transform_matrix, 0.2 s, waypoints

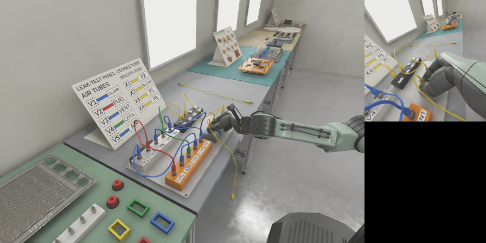R 651 149 923, 77 12 -63, 15 -99 -1, 0, tips 20 41 148, 23 66 150, 8 54 76, -13 52 68. Base. Camera 373 808 1410, 45 -70 -55, -85 -53 -2
matrix: 0.619 0.151 0.771 0.651 0.090 -0.989 0.121 0.149 0.780 -0.006 -0.626 0.923; gripper: 0.000; thumb: 0.020 0.041 0.148; index: 0.023 0.066 0.150; middle: 0.008 0.054 0.076; ring: -0.013 0.052 0.068
base: 0.000 0.000 0.000

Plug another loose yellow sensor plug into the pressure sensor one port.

matrix: 0.625 0.152 0.766 0.651 0.091 -0.988 0.121 0.148 0.775 -0.006 -0.632 0.924; gripper: 0.001; thumb: 0.023 0.068 0.138; index: 0.027 0.039 0.138
base: 0.001 0.000 0.000
